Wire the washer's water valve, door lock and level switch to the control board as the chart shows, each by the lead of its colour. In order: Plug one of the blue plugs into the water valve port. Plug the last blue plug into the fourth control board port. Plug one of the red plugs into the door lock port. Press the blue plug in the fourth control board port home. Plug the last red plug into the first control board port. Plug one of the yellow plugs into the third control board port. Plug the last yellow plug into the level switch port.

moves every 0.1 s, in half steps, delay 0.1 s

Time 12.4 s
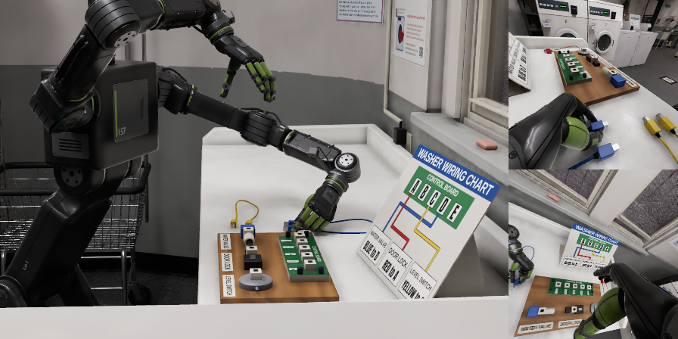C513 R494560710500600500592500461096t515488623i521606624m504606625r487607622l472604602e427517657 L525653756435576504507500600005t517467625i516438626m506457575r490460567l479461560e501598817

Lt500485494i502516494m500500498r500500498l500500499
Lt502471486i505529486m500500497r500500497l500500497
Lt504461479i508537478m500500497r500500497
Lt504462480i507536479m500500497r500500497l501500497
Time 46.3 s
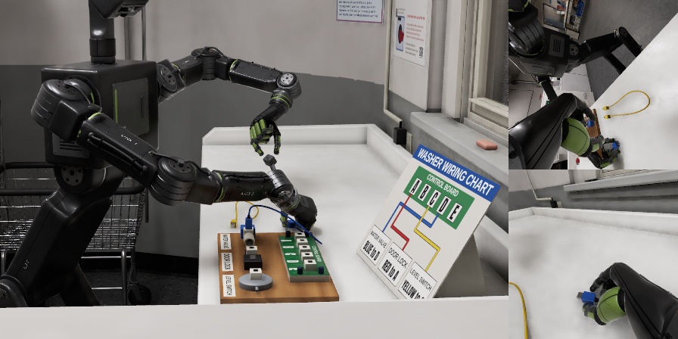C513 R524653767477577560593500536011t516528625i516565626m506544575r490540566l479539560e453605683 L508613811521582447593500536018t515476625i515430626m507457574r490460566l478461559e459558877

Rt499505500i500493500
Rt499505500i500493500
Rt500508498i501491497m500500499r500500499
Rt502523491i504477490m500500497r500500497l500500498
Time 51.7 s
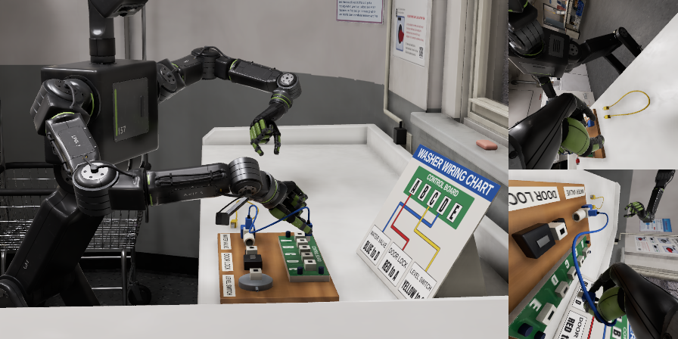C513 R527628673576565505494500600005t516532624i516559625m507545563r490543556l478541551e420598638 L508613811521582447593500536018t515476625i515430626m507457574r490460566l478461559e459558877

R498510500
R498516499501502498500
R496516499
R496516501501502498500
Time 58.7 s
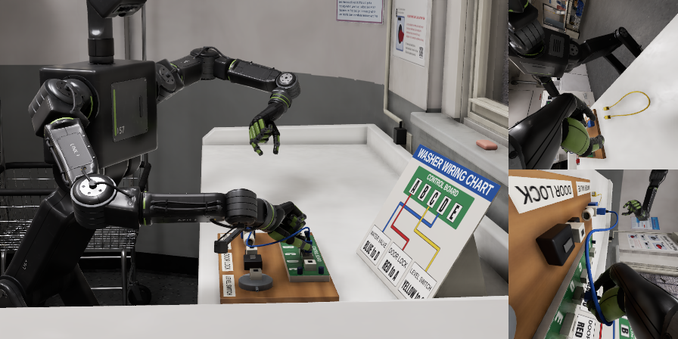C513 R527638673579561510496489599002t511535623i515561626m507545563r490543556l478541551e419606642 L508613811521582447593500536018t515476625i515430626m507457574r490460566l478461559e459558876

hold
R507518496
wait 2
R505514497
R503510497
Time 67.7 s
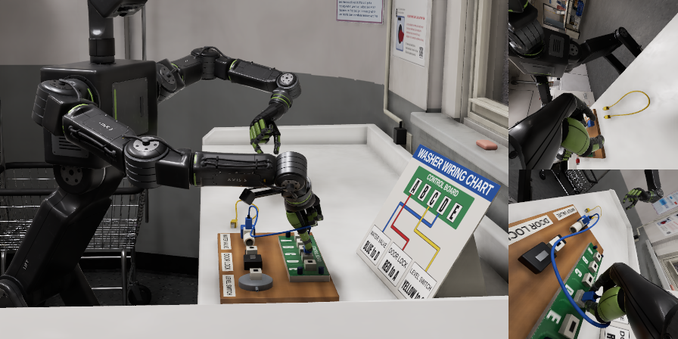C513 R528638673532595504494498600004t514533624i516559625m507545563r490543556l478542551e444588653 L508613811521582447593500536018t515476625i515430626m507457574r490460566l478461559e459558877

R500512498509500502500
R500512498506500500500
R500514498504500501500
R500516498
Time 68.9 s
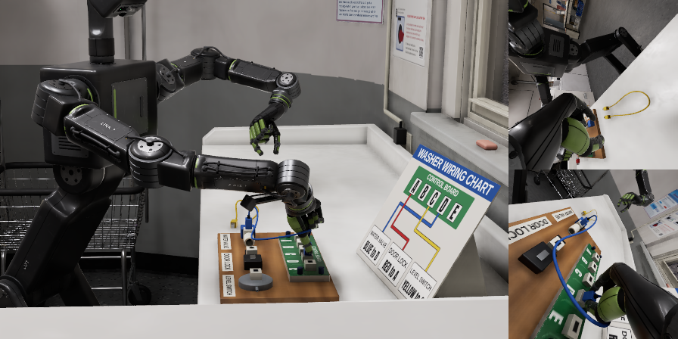C513 R528639673531594510494491599003t514534624i516559626m507545563r490543556l478542551e446588655 L508613811521582447593500536018t515476625i515430626m507457574r490460566l478461559e459558876

hold
R500516500
hold
hold
R500518500
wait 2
R500514498
R500512498
R500510498
R500508500 L500498498
R498504500
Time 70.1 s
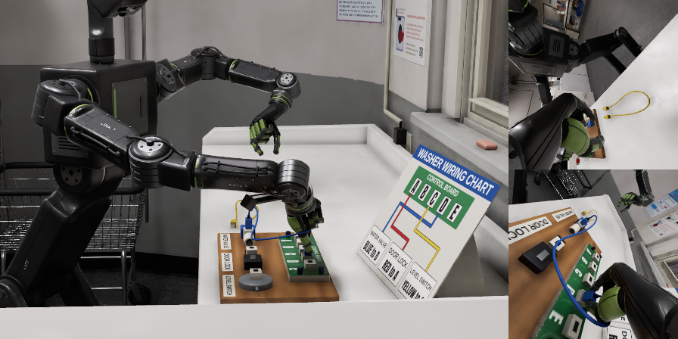C513 R528639673531594510494491599003t514534624i516559626m507545563r490543556l478542551e446588655 L508613811521582447593500536018t515476625i515430626m507457574r490460566l478461559e459558877

R498500500
R498498500
R496496501
hold
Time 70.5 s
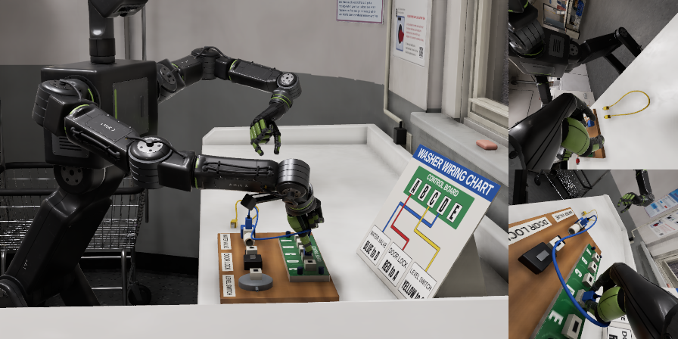C513 R528639673531595510494491599003t514533624i516559626m507545563r490543556l478542551e445588655 L508613811521582447593500536018t515476625i515430626m507457574r490460566l478461559e459558877

hold
R498498500t506537483
R499500502t504527489i505472486m500500502r500499502l500499501
Rt502509497i501492496m500500505r500499504l501497503
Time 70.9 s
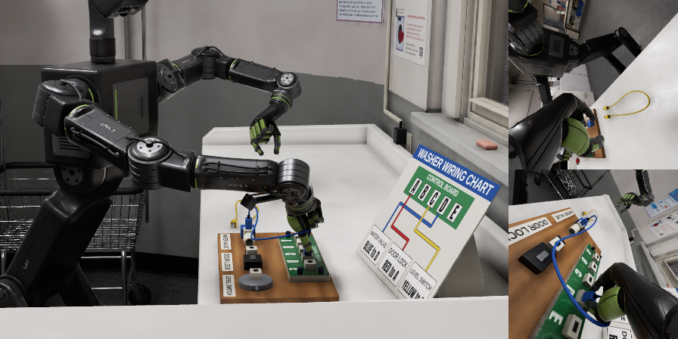C513 R528638673531595510494491599004t514533624i516559626m507545563r490543556l478542551e445588654 L508613811521582447593500536018t515476625i515430626m507457574r490460566l478461559e459558877

Rt501495500i499507499m500498508r500499506l501498507
Rt501493500i499509500m500499509r500499504
R498498500t501493501i499509501m499500508l500500504
R495488497t500494501i499505501r500500502
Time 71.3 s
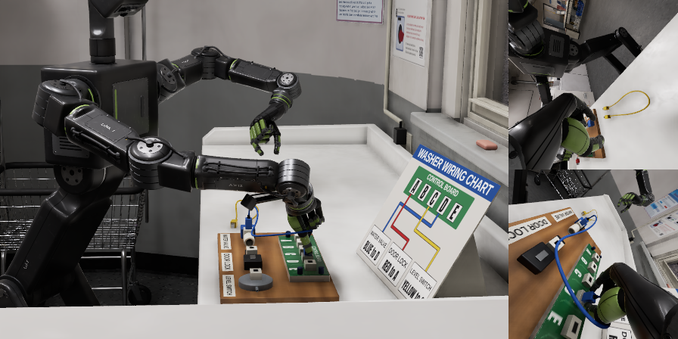C513 R528639673531595510494491599011t515528624i515566625m507543571r490541562l479539558e445588655 L508613811521582447593500536018t515476625i515430626m507457574r490460566l478461559e459558877

R495478495t500496500i499501500m499501505r500500502l500500501
R496470493i500499500r500500502
R496466493m500500501r500500502
R497468495m500500499e500480494
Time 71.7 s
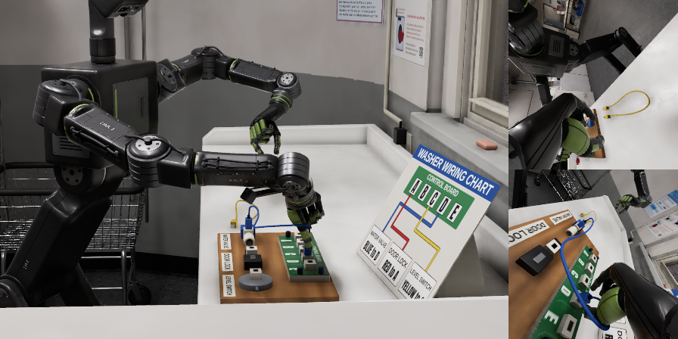C513 R528634673531595510494491599017t515524624i515569626m506544577r490541564l478539559e445587654 L508613811521582447593500536018t515476625i515430626m507457574r490460566l478461559e459558877

R497470495t500500501m500500498
R493470496r500499501
R488468495t500501500
R483460490
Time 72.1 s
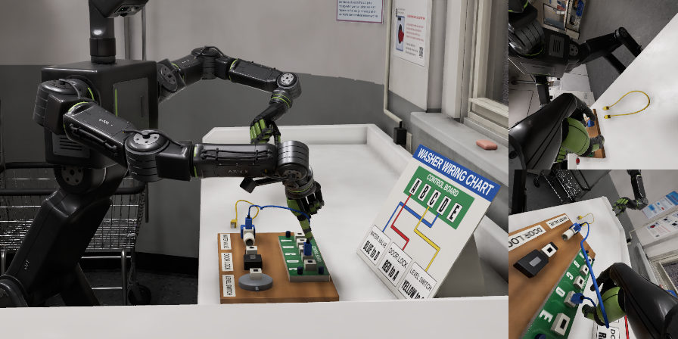C513 R527628672531595510494491599016t515524625i515568626m506544575r490540566l479539559e444584652 L508613811521582447593500536018t515476625i515430626m507457574r490460566l478461559e459558877

R478450485
R475446482
R473442482
R475436482t497498500
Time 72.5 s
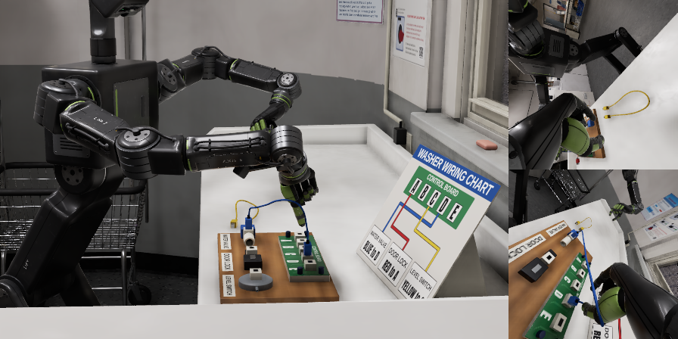C513 R523620670530595510494491599013t518528624i515568626m506544575r490540566l479539559e441582647 L508613811521582447593500536018t515476625i515430626m507457574r490460566l478461559e459558877

R476436479
R481462488
R490478492
R495488497
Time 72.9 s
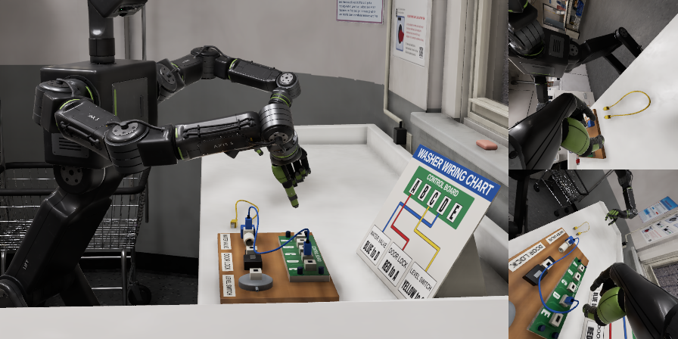C513 R519609666531594510494491599015t515525624i515568626m506544575r490540566l479539559e437578643 L508613811521582447593500536018t515476625i515430626m507457574r490460566l478461559e459558877

Re500490498
hold
hold
hold
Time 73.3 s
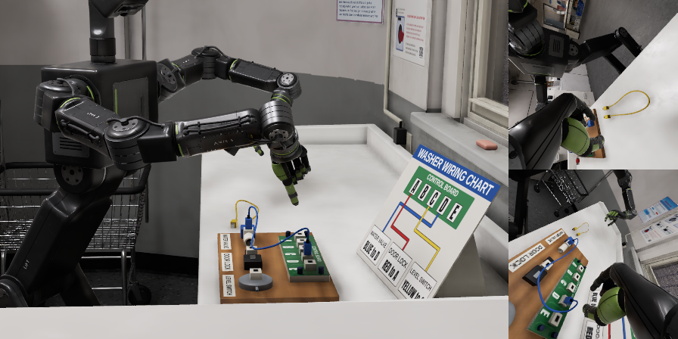C513 R519609666531595510494491599015t515525624i515568626m506544575r490540566l479539559e437576642 L508613811521582447593500536018t515476625i515430626m507457574r490460566l478461559e459558877

B502497501
B509488504
B519476508
B527466511
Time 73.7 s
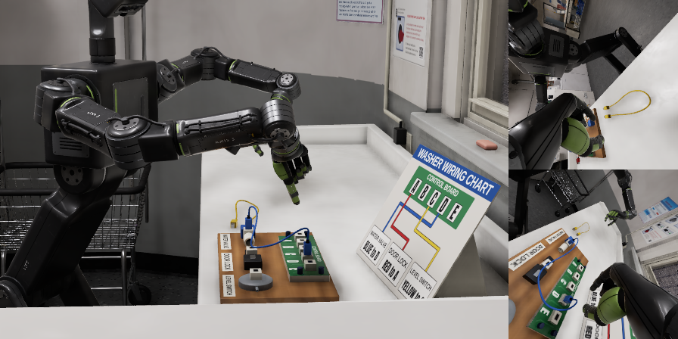C513 R521608665531595510493492599015t515525624i515568626m506544575r490540566l479539559e438576640 L508613810521582446593500537018t515476625i515430626m507457574r490460566l478461559e459558874

B528464511
B524469509
B515480506
hold
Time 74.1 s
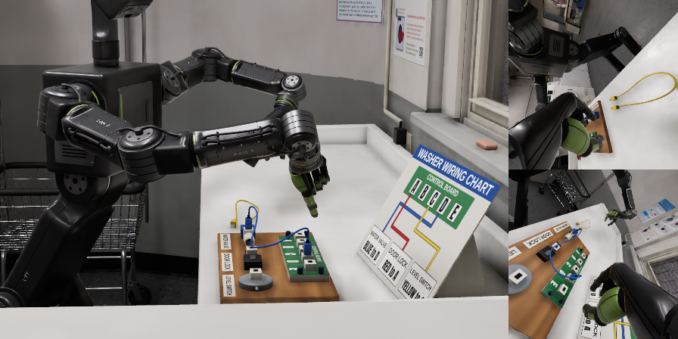C513 R529610647530595512490490599015t515525624i515568626m506544575r490540566l479539559e446576624 L513613792522583448592500539018t515476625i515430626m507457574r490460566l478461559e460558859

hold
hold
hold
hold
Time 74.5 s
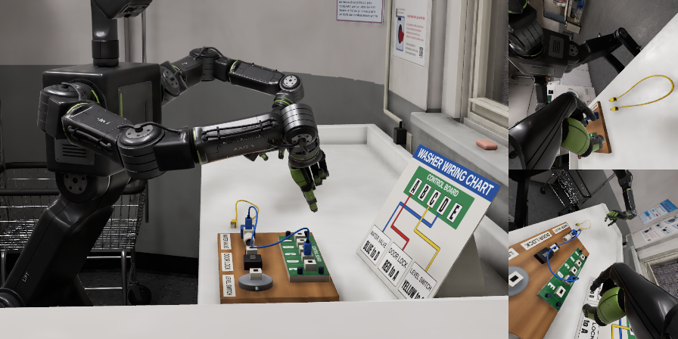C513 R528608651531594511490492599015t515525624i515568626m506544575r490540566l479539559e447576622 L511613795523582447592500540018t515476625i515430626m507457574r490460566l478461559e459557857

hold
hold
hold
hold
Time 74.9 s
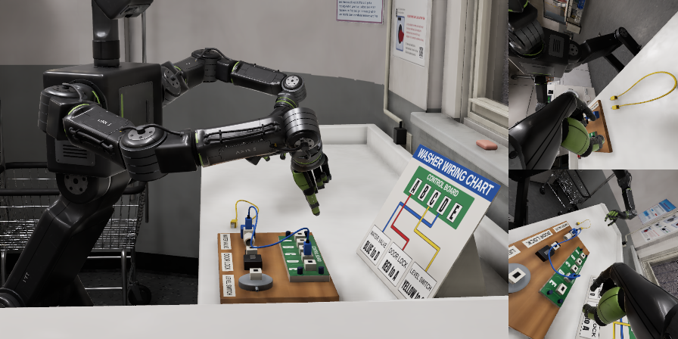C513 R529609649530595512490491599015t515525624i515568626m506544575r490540566l479539559e447576622 L512613793523582448592500539018t515476625i515430626m507457574r490460566l478461559e460558857

hold
R501500494506514501500t500501500i500499500
R505502487512530499500
R505502483516536501500
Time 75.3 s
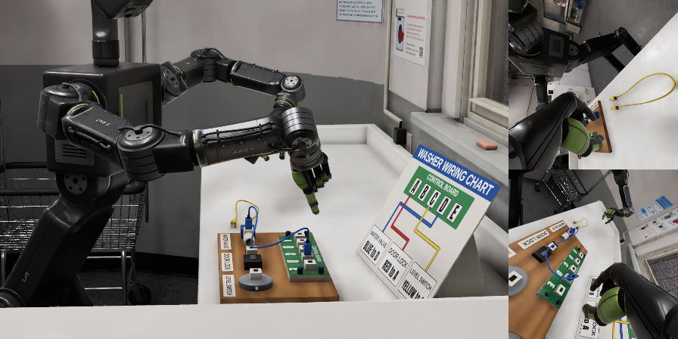C513 R529609649531594512497488599015t515526624i515568626m506544575r490540566l479539559e446577622 L512613794523582448592500540018t515476625i515430626m507457574r490460566l478461559e460558857

R503500485516536501500t500501500
R504500489516536499500
R504500489514536499500
R504500489514536499500
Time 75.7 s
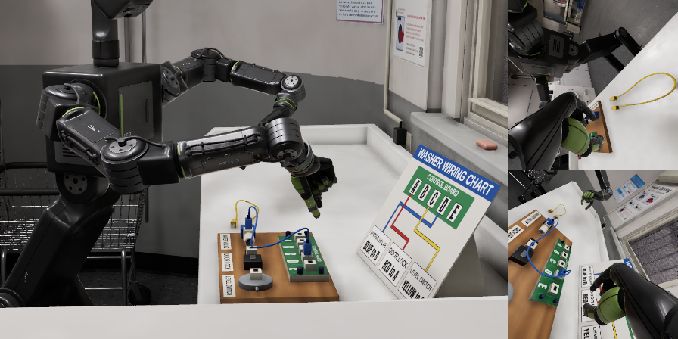C513 R531609646534593514524477594013t515527624i515567626m506544575r490540566l479539559e440581617 L512613794523582448592500539018t515476625i515430626m507457574r490460566l478461559e460558857

R506500489516536499500
R506502489516534499500e470508484
R503502487516534501500
R503498487516536501500
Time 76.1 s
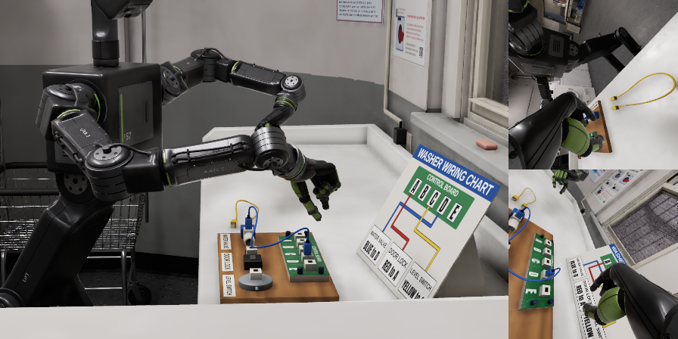C513 R533610644538591515547467582013t515527624i515567626m506544575r490540566l479539559e433584613 L512613794523582448592500540018t515476625i515430626m507457574r490460566l478461559e460558857

R506498489514536499500
R506500489514536499500
R503498487514536499500
R503500487516536499500
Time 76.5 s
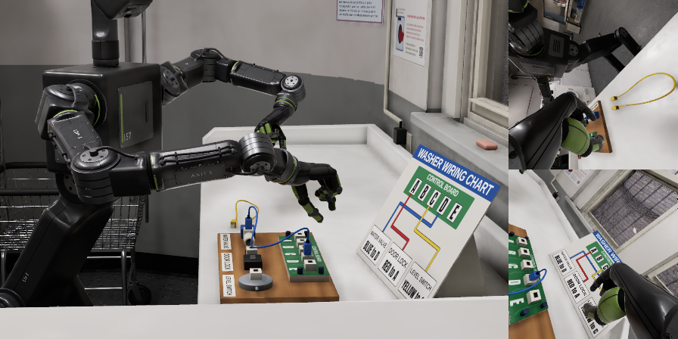C513 R535610641541590514567459562013t515527624i515567626m506544575r490540566l479539559e427585611 L512613794523582448592500540018t515476625i515430626m507457574r490460566l478461559e460558857

R505502487516534499500
R506504489515534501500
R504500489515536501500
R504500489516536501500
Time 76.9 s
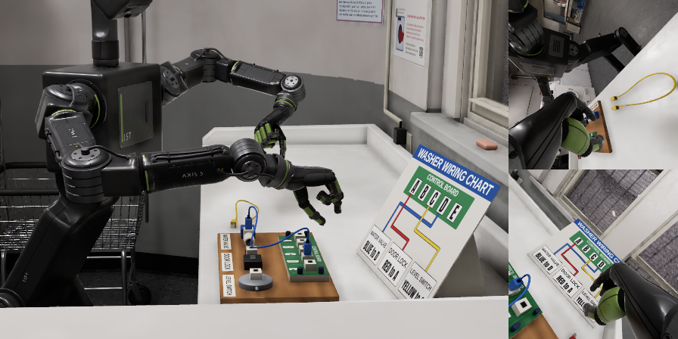C513 R536611639545588513580454538013t515527624i515567626m506544575r490540566l479539559e422584609 L512613794523582448592500540018t515476625i515430626m507457574r490460566l478461559e460558857

R506500489516536501500
R506500489516536501500
R505502487518536500500
R505506487520534500500
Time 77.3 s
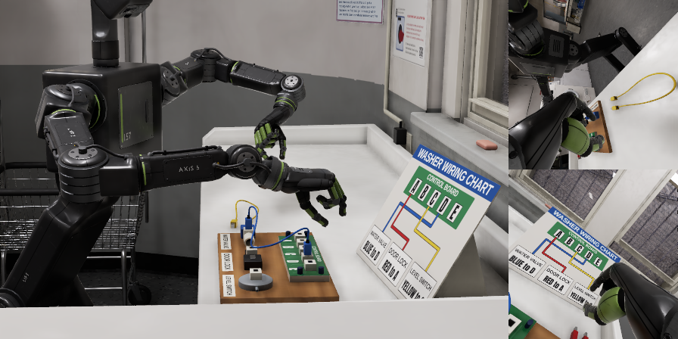C513 R538611636547587511587452510013t515527624i515567626m506544575r490540566l479539559e421584608 L512613794523582448592500540018t515476625i515430626m507457574r490460566l478461559e460558857

R505508487520532500500
R505510487520532500500
R507508486522534499500
R507508486522534499500
